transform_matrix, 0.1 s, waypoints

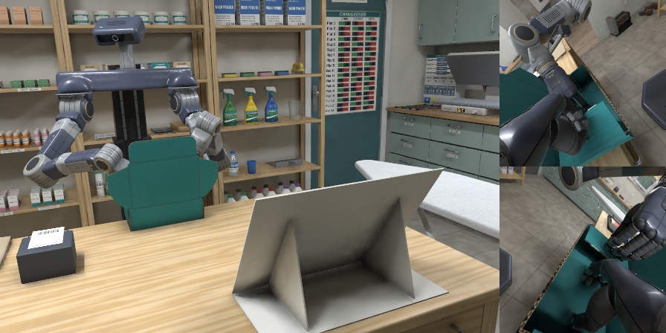R 481 -20 877, 1 1 -100, 0 100 1, 62, tips 15 7 124, 21 84 125, 4 84 125, -13 85 122, -27 87 109. L 480 89 945, 0 7 -100, -2 100 7, 0, tips 16 -41 120, 21 -51 122, 4 -54 122, -12 -62 122, -27 -64 109. Base. Camera 1773 -190 1347, -90 36 -25, 38 92 -3
right matrix: -1.000 0.003 0.005 0.481 0.004 1.000 0.011 -0.020 -0.005 0.011 -1.000 0.877; gripper: 0.062; thumb: 0.015 0.007 0.124; index: 0.021 0.084 0.125; middle: 0.004 0.084 0.125; ring: -0.013 0.085 0.122; little: -0.027 0.087 0.109
left matrix: -1.000 -0.019 0.003 0.480 -0.019 0.998 0.067 0.089 -0.004 0.067 -0.998 0.945; gripper: 0.000; thumb: 0.016 -0.041 0.120; index: 0.021 -0.051 0.122; middle: 0.004 -0.054 0.122; ring: -0.012 -0.062 0.122; little: -0.027 -0.064 0.109
base: 0.000 0.000 0.000

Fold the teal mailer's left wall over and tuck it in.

right matrix: -1.000 0.002 0.001 0.481 0.002 1.000 -0.001 -0.022 -0.001 -0.001 -1.000 0.865; gripper: 0.060; thumb: 0.015 0.010 0.124; index: 0.021 0.085 0.126; middle: 0.004 0.083 0.125
left matrix: -1.000 -0.019 -0.003 0.481 -0.020 0.980 0.196 0.098 -0.001 0.197 -0.981 0.944; gripper: 0.014; thumb: 0.015 -0.027 0.124; index: 0.021 -0.064 0.124; middle: 0.004 -0.068 0.125; ring: -0.012 -0.068 0.122; little: -0.027 -0.072 0.109
